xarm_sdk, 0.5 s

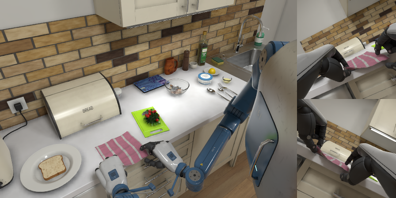R 535 -271 910, 72 -39 -57, 43 -40 81, 23, tips 21 36 177, 21 98 179, 9 62 105, -14 57 94, -30 55 85. L 653 -159 931, 29 -60 -75, -56 53 -64, 0, tips 22 -56 175, 23 -76 176, 10 -64 89, -14 -61 80, -31 -59 72. Camera 370 439 1765, 16 -80 -58, -98 -19 -2
right.set_servo_cartesian([535.0, -271.0, 910.4, 125.3, -7.1, 56.8])
right.set_gripper_position(143)
right.move_thumb(21.3, 35.8, 176.9)
right.move_index(21.0, 98.2, 178.7)
right.move_middle(9.1, 61.9, 105.4)
right.move_ring(-13.9, 57.0, 93.8)
right.move_little(-30.3, 55.4, 84.7)
left.set_servo_cartesian([653.0, -159.5, 930.6, -139.5, -10.3, -142.1])
left.set_gripper_position(0)
left.move_thumb(21.9, -56.2, 175.2)
left.move_index(23.4, -76.2, 176.5)
left.move_middle(9.5, -64.0, 89.5)
left.move_ring(-14.3, -60.8, 79.7)
left.move_little(-31.2, -59.0, 72.4)

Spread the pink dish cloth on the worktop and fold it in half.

right.set_servo_cartesian([541.7, -277.0, 924.0, 131.1, -8.4, 56.0])
right.set_gripper_position(144)
right.move_thumb(21.5, 35.8, 176.9)
right.move_index(20.8, 97.6, 178.6)
right.move_middle(8.6, 62.2, 105.0)
right.move_ring(-13.9, 57.1, 93.9)
right.move_little(-30.0, 55.4, 84.8)
left.set_servo_cartesian([652.8, -159.2, 930.7, -139.6, -10.3, -142.1])
left.move_thumb(23.8, -73.8, 168.7)
left.move_index(26.4, -59.9, 170.0)
left.move_middle(9.5, -63.7, 89.3)
left.move_ring(-14.8, -60.7, 80.2)
left.move_little(-30.6, -59.0, 72.5)
